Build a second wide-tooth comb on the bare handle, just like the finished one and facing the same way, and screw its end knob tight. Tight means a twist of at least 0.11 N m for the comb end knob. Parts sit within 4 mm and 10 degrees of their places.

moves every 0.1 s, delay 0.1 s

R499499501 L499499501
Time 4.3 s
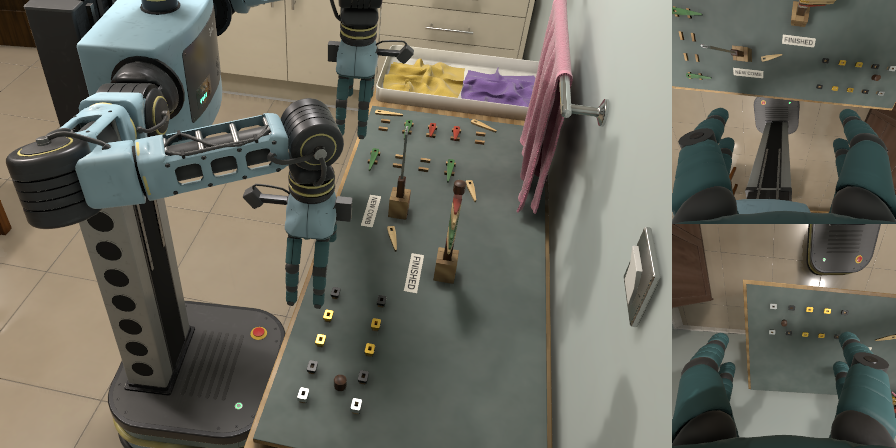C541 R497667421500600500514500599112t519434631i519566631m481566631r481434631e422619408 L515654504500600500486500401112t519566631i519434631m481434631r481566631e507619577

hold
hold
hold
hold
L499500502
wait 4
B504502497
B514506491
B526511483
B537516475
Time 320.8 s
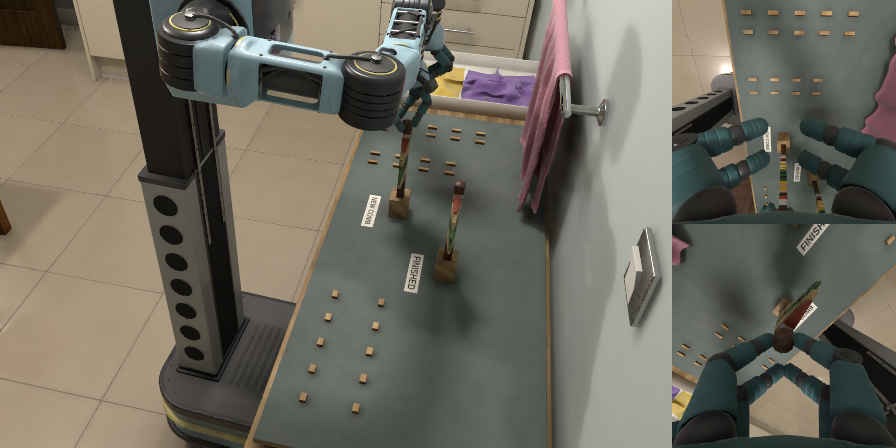C541 R541680538501600500412500452015t518484630i519515631m481506627r481494627e517622465 L554680578500600500597500477026t519521609i519479609m481479609r481521609e526623649

R500499500500510500500
R501499501500521500500e501498503
R503499501501533500500
R504499501501541500500
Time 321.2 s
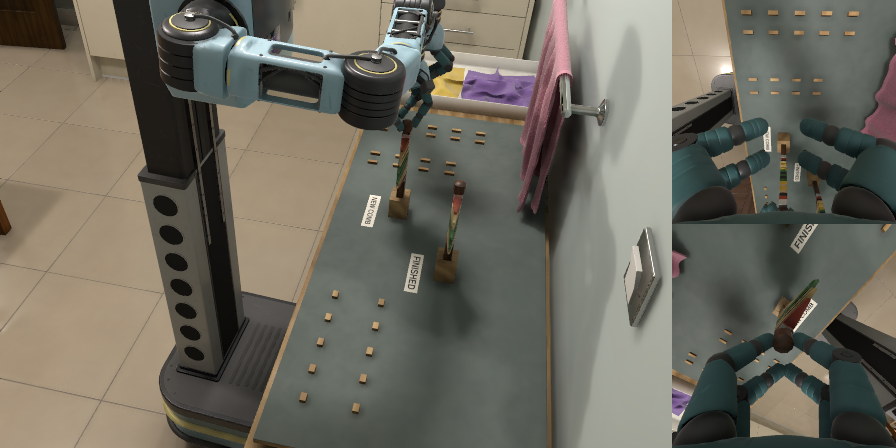C541 R541680538500600500406500465015t518484630i519515631m481506627r481494627e518622466 L554680578500600500597500477026t519521609i519479609m481479609r481521609e526623649

R505499501501546500500
R506499500500549500500
R506499499500549500500
R506499497500549500500e500500501
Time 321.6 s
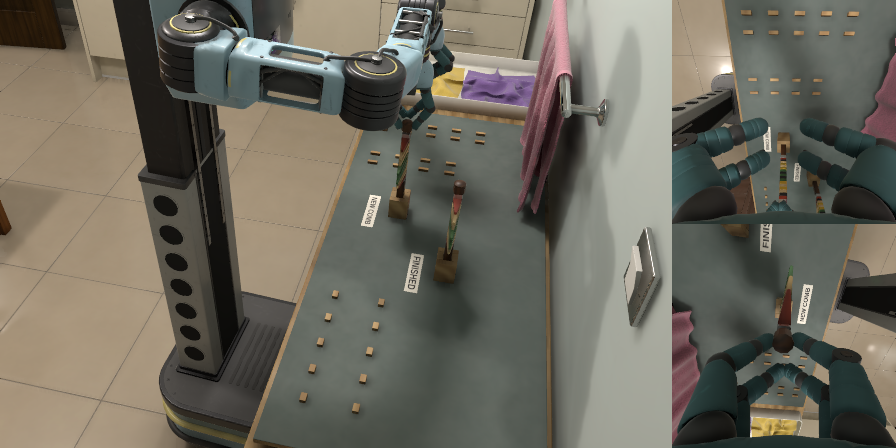C541 R544680539500600500402500518015t518484630i519515631m481506627r481494627e518623466 L554680578500600500597500477026t519521609i519479609m481479609r481521609e526623649

R505499496500549499500
R505499495500549499500
R504500494500549500500
R503499494500549500500
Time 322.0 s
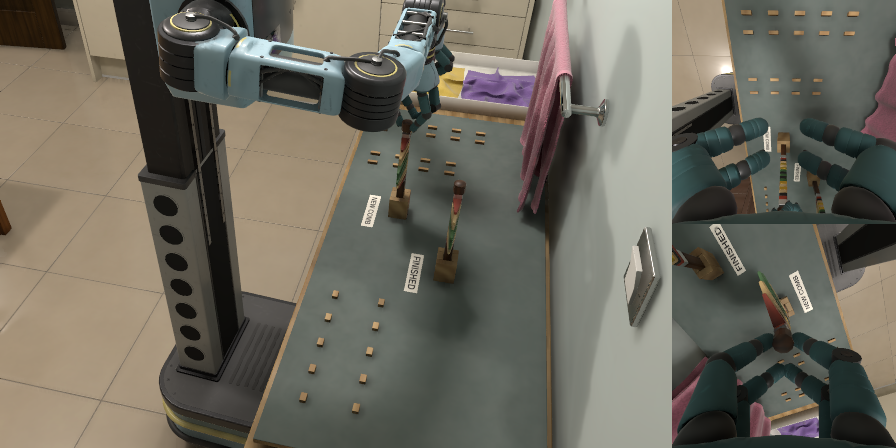C541 R546680538501600500428500569015t518484630i519515631m481506627r481494627e518623466 L554680578500600500597500477026t519521609i519479609m481479609r481521609e526623649

R503499493500549500500
R502500493500549500500e499501496
R501500493500549499500
R500500492500549499500
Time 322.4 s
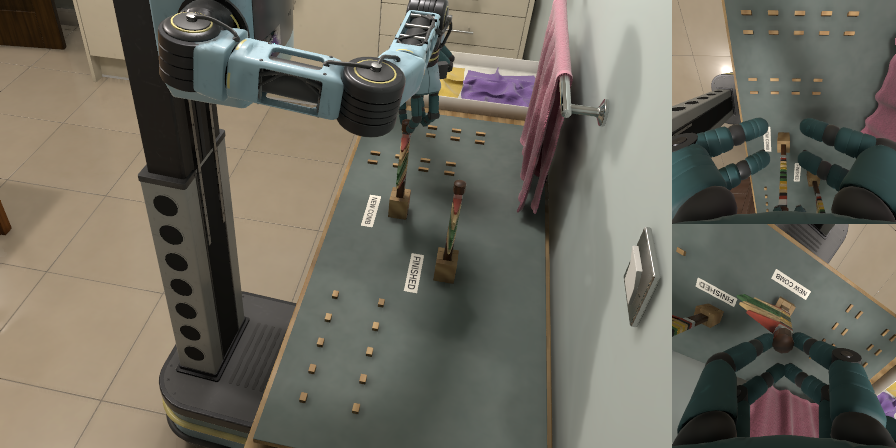C541 R547680536500600500478500598015t518484630i519515631m481506627r481494627e517625465 L554680578500600500597500477026t519521609i519479609m481479609r481521609e526623649

R498500492500549500500
R497500491500549500500
R496500492500549500500
R495500492500549500500
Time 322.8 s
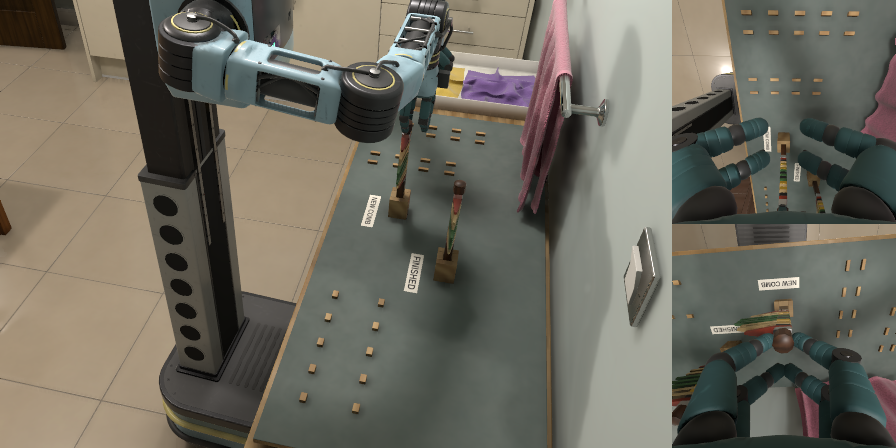C541 R547680533500600500536500593015t518484630i519515631m481506627r481494627e516626463 L554680578500600500597500477026t519521609i519479609m481479609r481521609e526623649

R494500493500549500500e498503494
R494500494500549500500
R493500495500549499500
R492500496500549499500
